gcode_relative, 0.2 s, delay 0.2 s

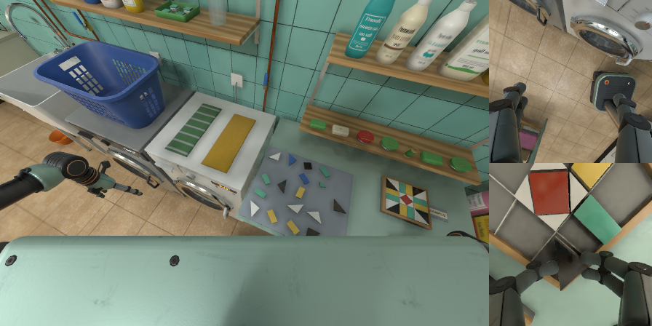R 144 -664 23, 0 0 -100, -58 82 0, 28, tips 0 -24 129, 12 21 130, -12 22 130. L 345 511 157, 0 0 -100, 0 -100 0, 126, tips 0 75 145, 12 -74 147, -12 -74 147. Base. Camera 118 0 801, 50 0 -87, 0 -100 0

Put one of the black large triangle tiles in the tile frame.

T1 G91 G1 X-0.5 Y-0.3 Z0.0 A0.0 B0.0 C0.0 S13.7
